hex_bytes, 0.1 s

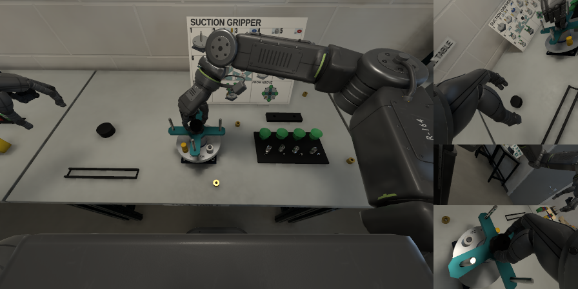R -59 355 296, 0 100 0, -84 0 -54, 21, tips 12 16 105, 12 63 106, 6 36 62, -8 34 55, -18 33 50. L -397 269 258, 0 100 0, -42 0 -91, 64, tips 12 -1 105, 20 -78 105, 5 -78 105, -9 -34 56, -18 -33 50. Base. Head 0 57. Camera 491, 0 84 54, 100 0 0

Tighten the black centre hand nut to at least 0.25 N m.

7FF7F9807806809A5BEE88058137EE8067C77EF80080080080080080080080080080080080080080080032E800800800800800800800800800800800800800800800800800800800800
